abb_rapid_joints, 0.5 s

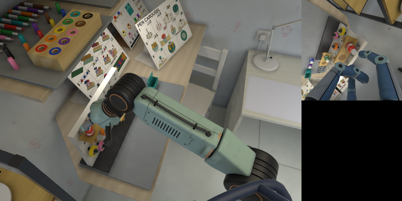R joints -3 -2 66 6 69 -11, 540 49 335, 56 13 -82, 80 18 57, 40, tips 0 29 102, 24 14 147, -24 14 147. Torso joints 117. Camera 155 264 938, 36 -51 -78, -84 -53 -4
MoveAbsJ [-2.8,-1.5,65.9,6.0,69.0,-10.8], vmax, fine, tool0;
g_MoveTo 40.2;
Set_thumb [0.0,28.6,102.3];
Set_index [24.5,13.7,147.2];
Set_middle [-24.1,13.6,146.7];
Set_torso [117.2];

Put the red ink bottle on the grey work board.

MoveAbsJ [-3.0,-0.7,67.4,6.1,66.6,-11.0], vmax, fine, tool0;
g_MoveTo 40.8;
Set_thumb [0.0,28.7,102.3];
Set_index [24.5,13.9,147.2];
Set_middle [-24.2,13.7,146.6];
